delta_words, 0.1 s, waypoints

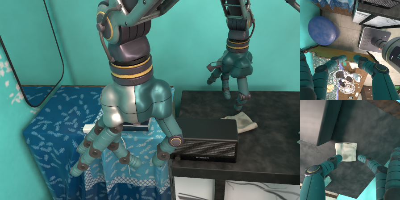R 289 703 997, -1 100 -1, -25 1 97, 59, tips 0 -45 232, 37 158 212, 0 42 234, -37 164 206. L -59 499 486, 1 100 0, 100 -1 1, 25, tips 0 28 232, 37 -164 207, 0 -26 234, -37 -164 207. Camera 1770, -6 56 83, 100 10 0

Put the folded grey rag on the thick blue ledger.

R right 19 down 29 near 12 cw 1 open 1t500500500i500504496m500500500r500500500 L up 1 tipaway 0t500500500i500500500m500500500r500499499
